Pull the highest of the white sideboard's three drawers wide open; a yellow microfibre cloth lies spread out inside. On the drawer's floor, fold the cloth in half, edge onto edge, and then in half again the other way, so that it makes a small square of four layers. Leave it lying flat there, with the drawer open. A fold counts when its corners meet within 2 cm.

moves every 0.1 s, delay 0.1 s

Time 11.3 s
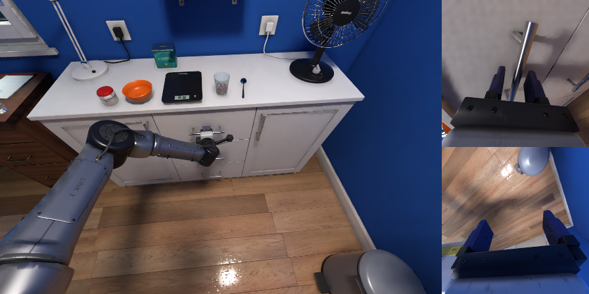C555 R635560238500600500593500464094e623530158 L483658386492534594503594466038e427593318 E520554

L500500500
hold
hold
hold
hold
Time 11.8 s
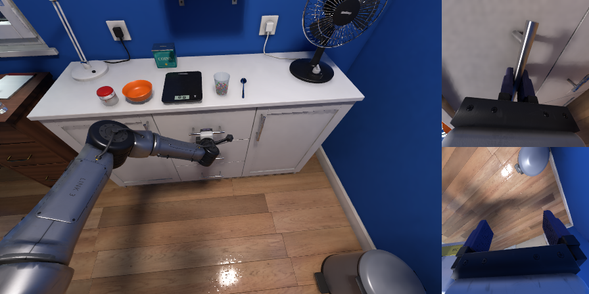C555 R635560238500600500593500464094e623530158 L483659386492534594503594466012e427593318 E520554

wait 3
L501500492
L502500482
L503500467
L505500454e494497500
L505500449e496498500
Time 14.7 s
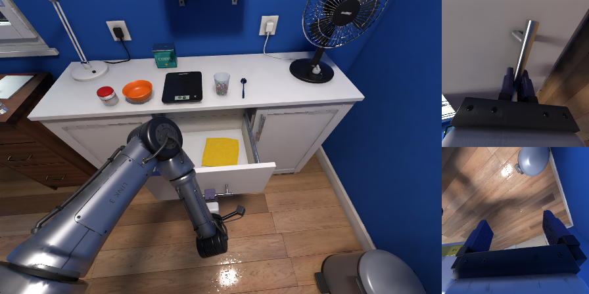C555 R635560238500600500593500464094e623530158 L489659311491534594503594466012e460586316 E520554

hold
hold
hold
L500500499
L501498491495500499500
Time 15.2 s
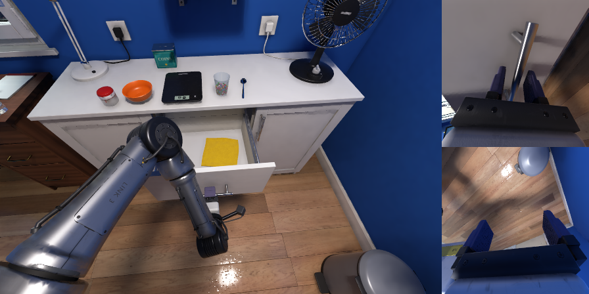C555 R635560238500600500593500464094e623530158 L490659311491534594503594466036e460586316 E520554

L502495481488500498500
L501490479483500499500
L501484482482500499496
L501476487482501499500e480473506
Re500501500 L501469492482501499494e475464506
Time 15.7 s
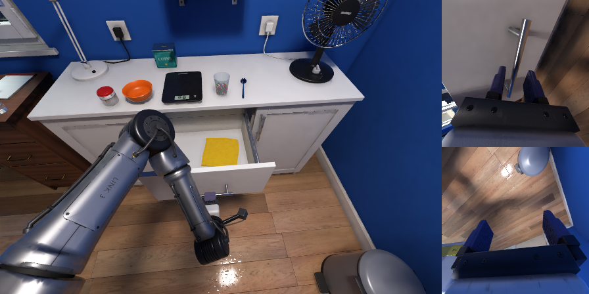C555 R635560238500600500593500464094e623530158 L490654303492554584505584446036e455581317 E520554

L501466497482501499500e468462505
L500466500482501499500e464465502
L500466503483501500500e463466500
L501467506483501500500e464468497
L501469508482501499500e461472495
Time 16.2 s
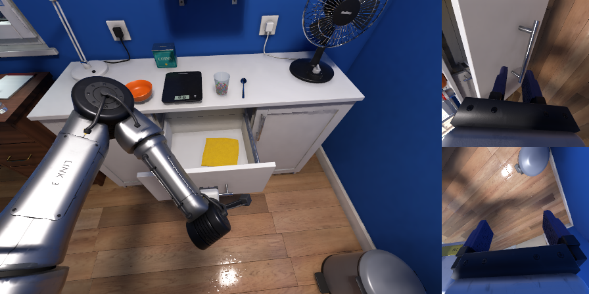C555 R635560238500600500593501464094e623530158 L491636301495579561504561421030e438562319 E520554

L501469510482502499500
L501471514483502499500
L501475519484502499500
L502483529486503500500
L503491539489503500500
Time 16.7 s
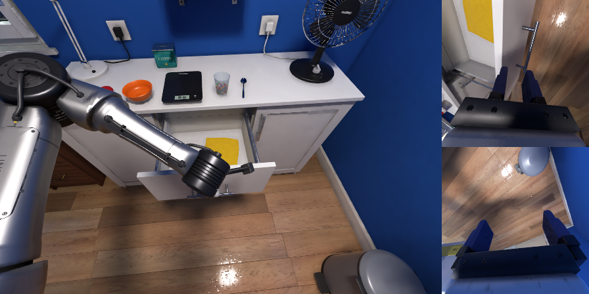C555 R635560238500600500593501464094e623530158 L491620307497594533502533406030e419551316 E520554

L503497545490503500500
L502500548491503500500e496507501
L502501549492504500500e501507502
L503504548492504500500e508511504
L504511543493503500500e511515505
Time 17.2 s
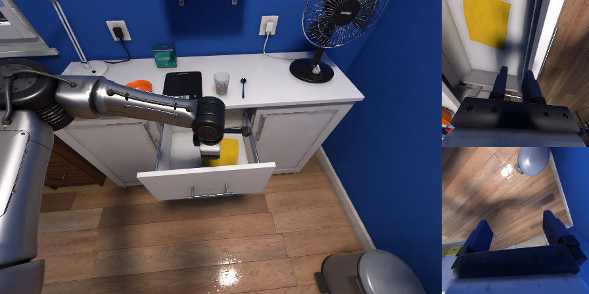C555 R635560238500600500593500464094e623530158 L493618331499599514496514401030e414554316 E520554

L504519536494502500500e513516505
L505530527495502500500e517520506
L506540520497502500500e518525506
L507547515498502500500e518528505
L506549511e518528504
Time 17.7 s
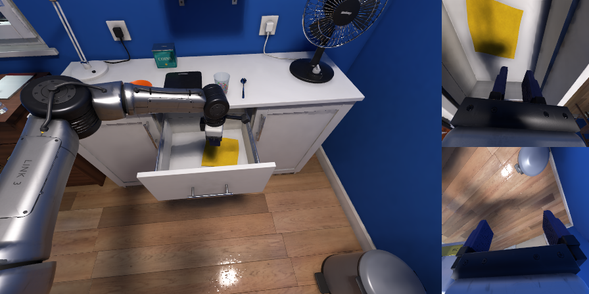C555 R635560238500600500593500464094e623530158 L495630350500600502492502400030e422564319 E520554

Re500500499 L505547508499501500500e515527502
L504545505e514525501
L502543502
L501541499
L500539498
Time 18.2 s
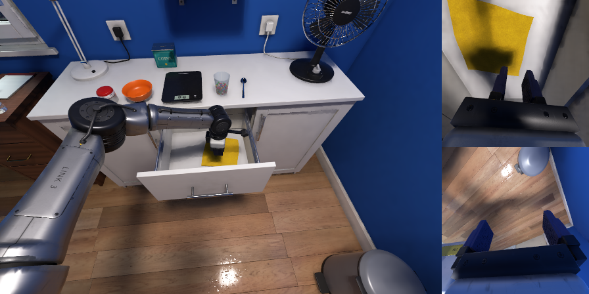C555 R635559238500600500593500464094e623530158 L498655354500600499490499400030e430578320 E520554

L501538498
L500527499
L500511500
hold
hold
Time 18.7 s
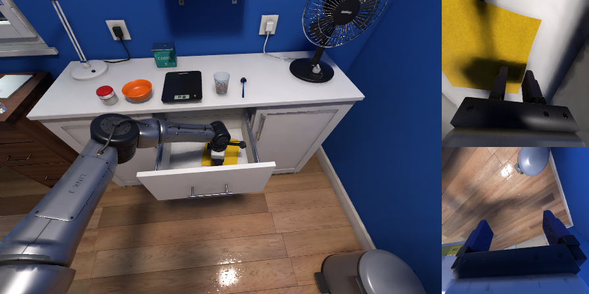C555 R635559237500600500593500464094e623530159 L498671353500600500490500400030e433588319 E520554

L500500500
L500502499
L501503500
L501504501500499500500
L501505500
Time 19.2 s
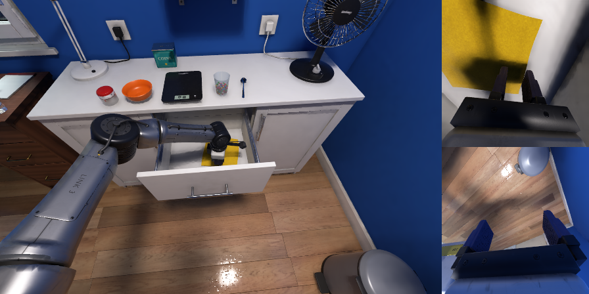C555 R635559238500600500593500464094e623530159 L498671353500600500490500400030e433588319 E520554

L500505500
L500505500500499500500
L501505500
L501505500
L501505500500499500500
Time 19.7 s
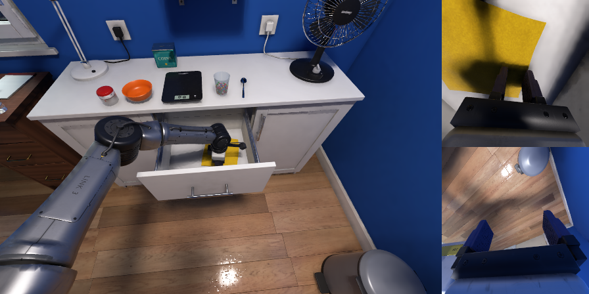C555 R635559238500600500593500464094e623530158 L498674353500600500492500400030e434590318 E520554

L501505501
L500504501e504500500
L500504500
L500505500
L500506499
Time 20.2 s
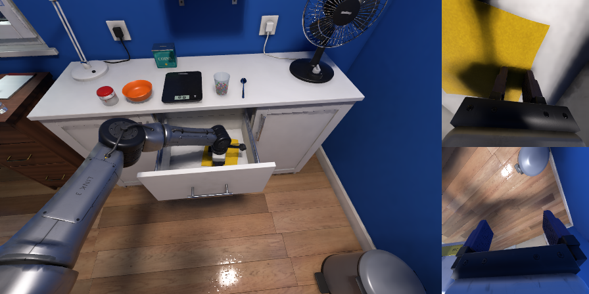C555 R635560238500600500593500464094e623530158 L498677354500600500493500400030e436592318 E520554

L500500500
hold
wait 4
L500502499
L500502499500500500490
L500502499500500500490
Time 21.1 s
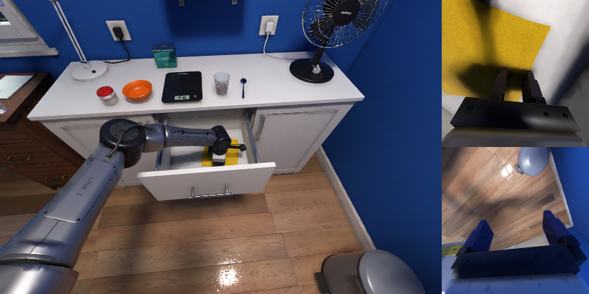C555 R635560238500600500593500464094e623530158 L498677354500600500493500400030e436592318 E520554

L500502499500500500490
hold
L499502499500500500490
L499502499500500500490
L500502499500500500495
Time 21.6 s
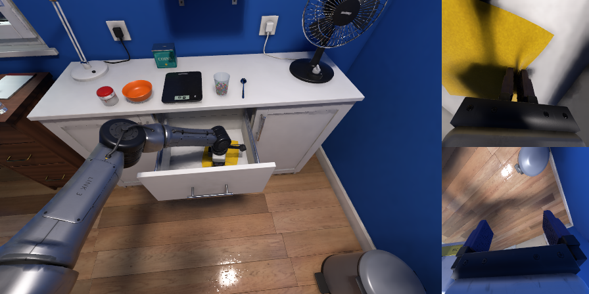C555 R635560238500600500593500464094e623530158 L498677354500600500493500400010e436592318 E520554

L500502500500500500495
hold
hold
hold
L500502499500500500490
hold
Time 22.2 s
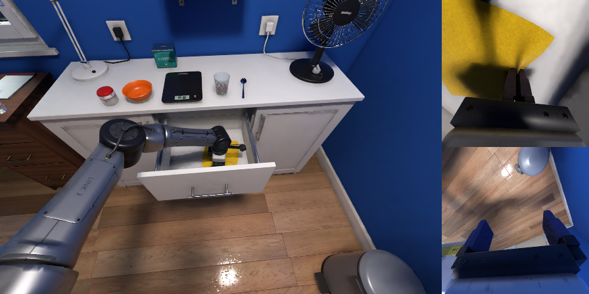C555 R635560238500600500593500464094e623530158 L498677354500600500493500400004e436592318 E520554

hold
L500501499
L500496499
L500492498
L499493492
L498496486
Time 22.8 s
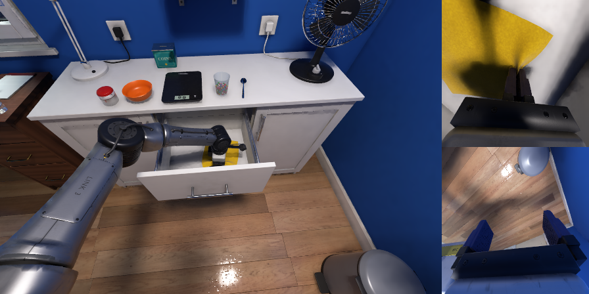C555 R635560238500600500593500464094e623530158 L498675353500600501493501400004e435591318 E520554

L499499489
L500500496
hold
hold
hold
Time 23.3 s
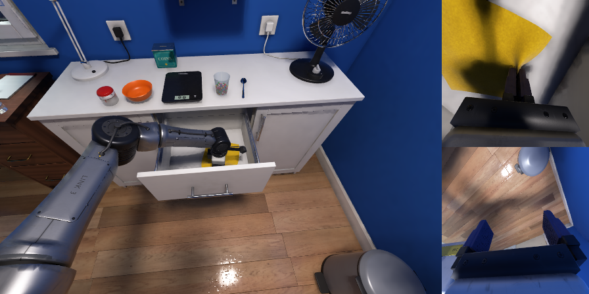C555 R635560238500600500593500464094e623530158 L498674349500600501493501400004e433590319 E520554

L501495505499501500500
L502490512
L502488516500502500500
L502489515
L502491515500502500500
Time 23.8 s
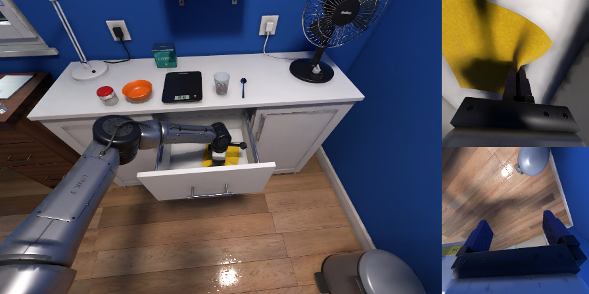C555 R635560238500600500593500464094e623530158 L499671354500600500491500400004e434589319 E520554

L503492516500503500500
L503494517500503500500
L503496518500503500500e513498499
L502500518e515502499
L502502518501502500500
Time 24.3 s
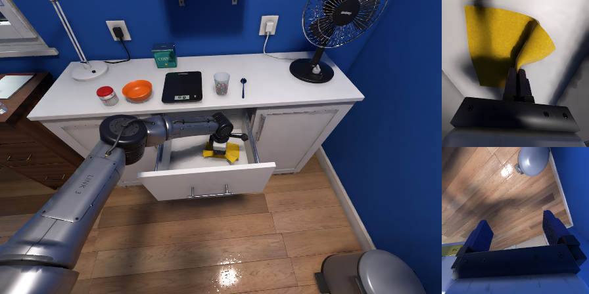C555 R635560238500600500593500464094e623530158 L500667362500600499486499401004e439589319 E520554

L502506516
L502507515
L501505509
L501502503
hold
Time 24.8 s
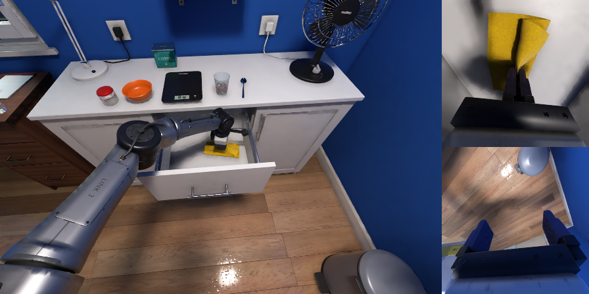C555 R635559238500600500593500464094e623530158 L501669370500600500485500401004e447593317 E520554

hold
hold
L501499501501502500500
L502499502503504500536
hold
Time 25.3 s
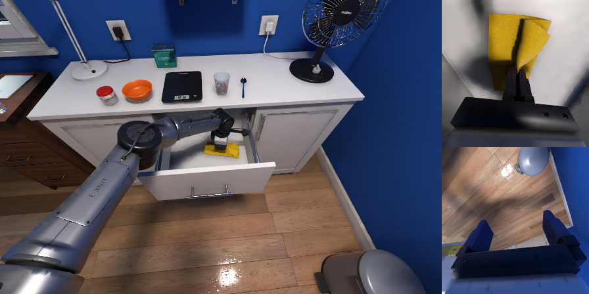C555 R635560238500600500593500464094e623530158 L501669371500600502483502401004e447593317 E520554

hold
hold
hold
hold
hold
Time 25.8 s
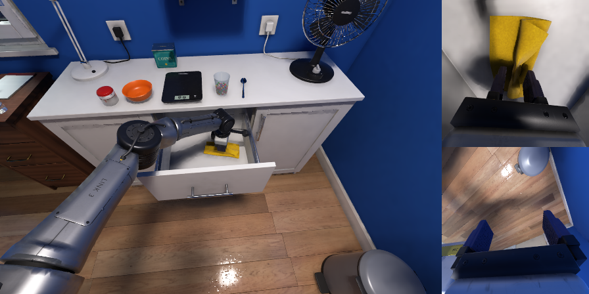C555 R635560238500600500593500464094e623530158 L502669371500600503481503402038e447592317 E520554

hold
L500501501
L500505503502500501500
L501508507504500501500
L502506512507500501500
L502501517510500501500
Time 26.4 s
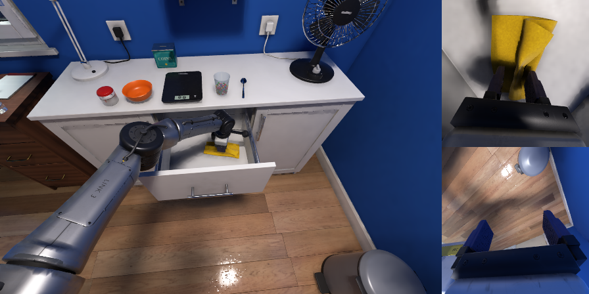C555 R635560238500600500593500464094e623530158 L502671372499600506481505402040e449594317 E520554

L501498519512500501500
L501497519512500501500
L502497518511500501500
L502494517511499500500
L500488511508495499500
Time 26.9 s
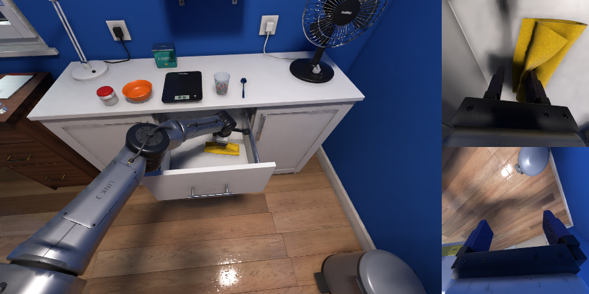C555 R635560238500600500593500464094e623530158 L503671382497597526481525405040e452594316 E520554

L497482505503489497500e494484504
L494483500500485495500
L494487497499483495500
L493494495498482495500
L493498495498482496500
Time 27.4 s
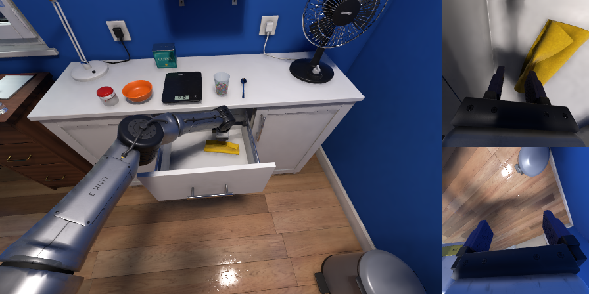C555 R635560238500600500593500464094e623530158 L501664384497595531503531405040e448588318 E520554

L493501496499482496500
L493501496499482496500
L493501495498482495500
L493501495498482495500e495497502
L493501496498482496500
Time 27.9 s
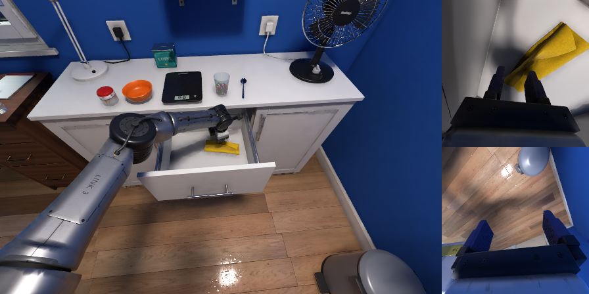C555 R635560238500600500593500464094e623530158 L497663382495596527537527411040e444587318 E520554

L493500496499482496500
L493500496499482496500
L493500496498483496500
L493501495498483495500
L493501495499482495500
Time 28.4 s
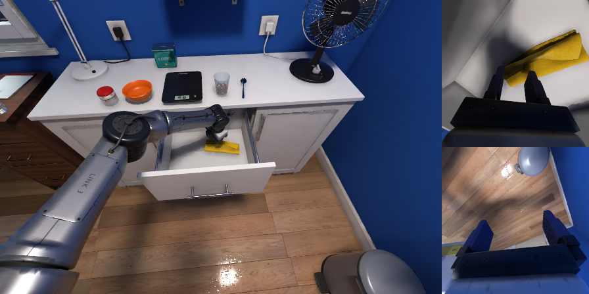C555 R635560238500600500593500464094e623530158 L493664380494597522567520428040e441586319 E520554

L493500496499482496500
L494500496498482496500
L493501496498482496500e493496500
L493501495498482496500
L493500495498482495500
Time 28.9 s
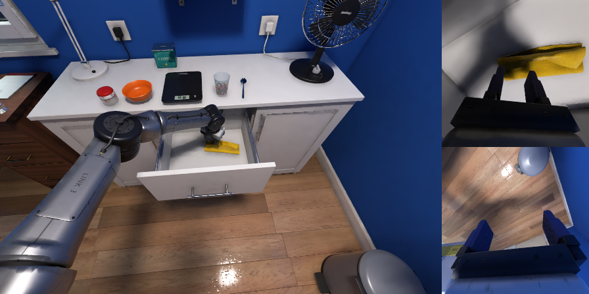C555 R635560238500600500593500464094e623530158 L490664377495598518588512455040e436586319 E520554

L493500496499482495500
L493500496499483496500
L495500496498484496500
L496501498499490497500
L499501499500496499500
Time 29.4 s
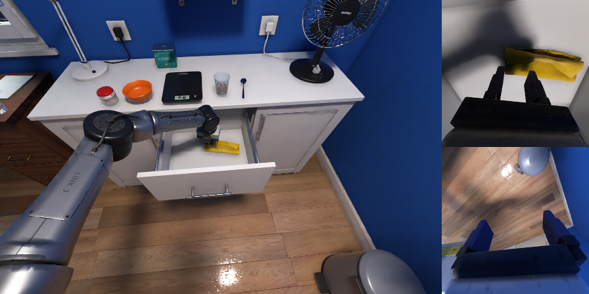C555 R635560238500600500593500464094e623530158 L486664375498599514599504486040e430586319 E520554

hold
hold
L502500500499509501500
L505501499499516501497
L507502498499519501500
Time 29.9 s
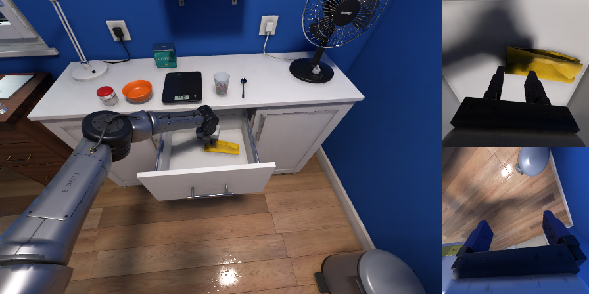C555 R635560238500600500593500464094e623530158 L486664375499599514599503484040e430586319 E520554

L507502498499519502500
L507502499499519502500e509500501
L507502499499519502500
L506501499499518501500
L506502498499518501496
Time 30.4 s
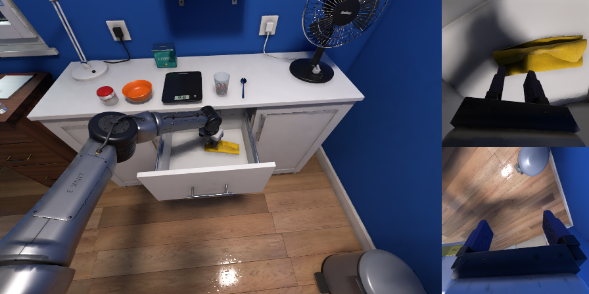C555 R635560238500600500593500464094e623530158 L490665374500599512587505451037e433587319 E520554

L506502498499519502500
L507502499499519502500
L507502499499518501500
L507502498499519501497
L506502498499519502500
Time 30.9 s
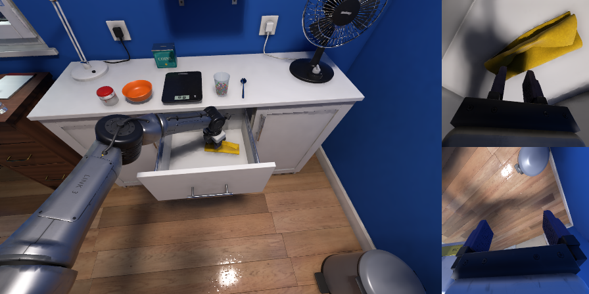C555 R635560238500600500593500464094e623530158 L493666373502600509564506424033e436589319 E520554

L506502499499518502500
L507502499499518502500e509500499
L506502498499519501497e509501501
L507502498499519501500e509501500
L506502498499518502500
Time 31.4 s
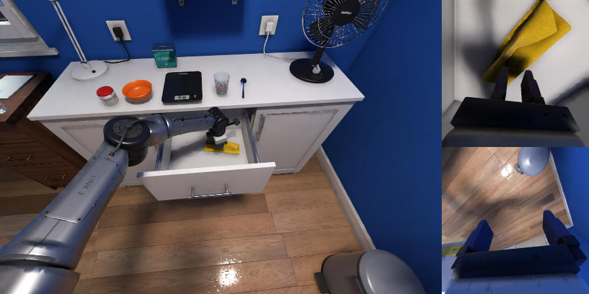C555 R635560238500600500593500464094e623530158 L497667372501600507533506406027e440590318 E520554

L506501499499518502500
L506502499499519501497
L506502499499519501500
L506502498499517502500
L504501499499510501500
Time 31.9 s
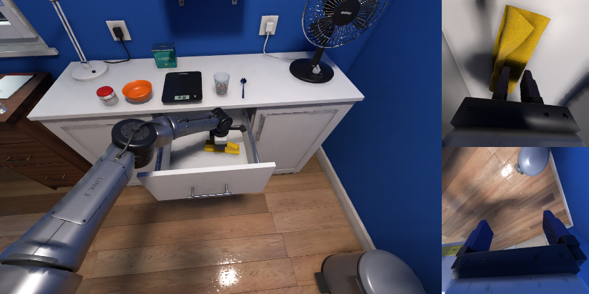C555 R635560238500600500593500464094e623530158 L500668372500600504498504400024e445592318 E520554

hold
L500500500500501500500
hold
hold
L500509501498499500500
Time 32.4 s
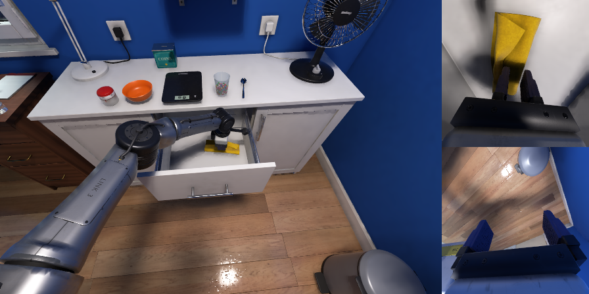C555 R635560238500600500593500464094e623530158 L501669371500600503488503401024e446592317 E520554

L499517503497499500500
L499516502498500500500
L500510500
L500507500
L500507500500500500500
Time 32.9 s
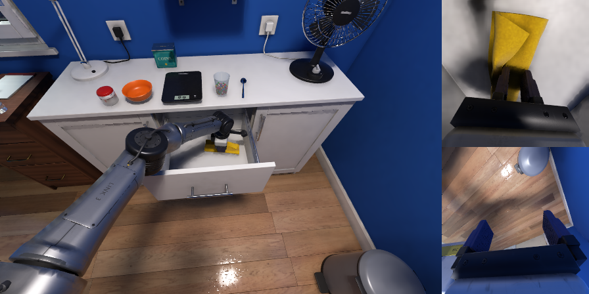C555 R635560238500600500593500464094e623530159 L501675372500600500489500401024e450598315 E520554

L500505500
L500504499500500500490
L499504497500500500490
L499503496500500500490
L499503495
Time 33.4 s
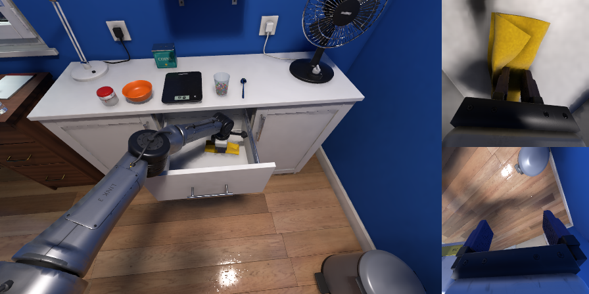C555 R635560238500600500593500464094e623530158 L501676372500600500489500401023e451599315 E520554

L499502495500500500493
L499502495500500500493
L499502495
L499502496
L499502497499500500500
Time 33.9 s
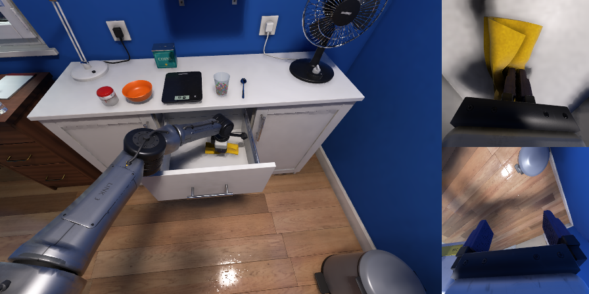C555 R635560238500600500593500464094e623530158 L501676370500600501489501401005e449598316 E520554

hold
L499501499
L499497499
L499493499
L500488501500500500495
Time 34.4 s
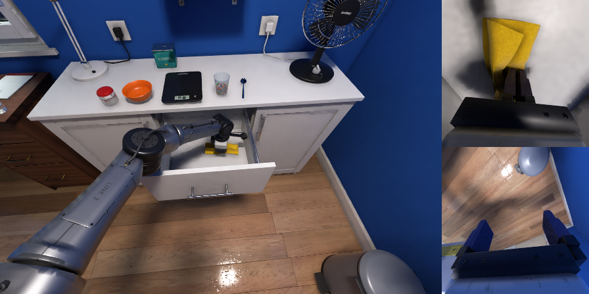C555 R635560238500600500593500464094e623530158 L501675369500600500489500401005e448598316 E520554

L501484503e498487503
L501484503
L500487502
L499492501
hold
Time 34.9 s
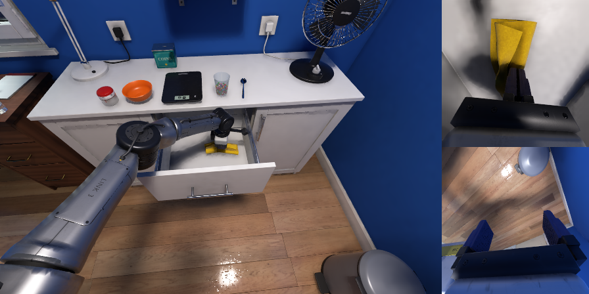C555 R635560238500600500593500464094e623530158 L501668370500600500489500401003e446592317 E520554

L500500500
hold
hold
hold
hold
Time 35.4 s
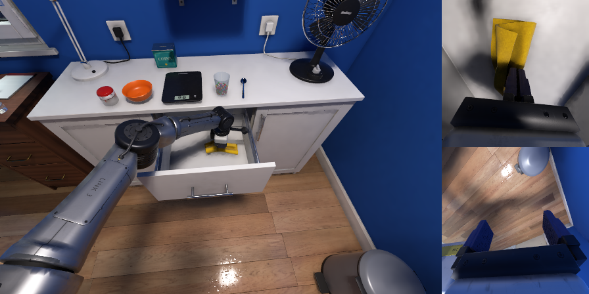C555 R635560238500600500593500464094e623530158 L501668370500600500489500401003e446592317 E520554

hold
L500494503502500500500
L501489505504500501500
L501487506505500501500
L501488506505500500500
